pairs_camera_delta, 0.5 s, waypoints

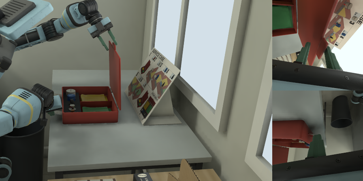R -365 96 1449, -4 38 92, -97 22 -14, 0. L -118 -213 1577, 52 85 5, 86 -52 0, 38. Base. Camera 1533, 7 -93 -36

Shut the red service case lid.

R: position x=+0 y=-1 z=+0 grip=+2 | L: position x=-63 y=+12 z=-11 rotation rx=+0.6 ry=+0.8 rz=-2.1 | base forward=+0 left=+0 turn_left=+0.0
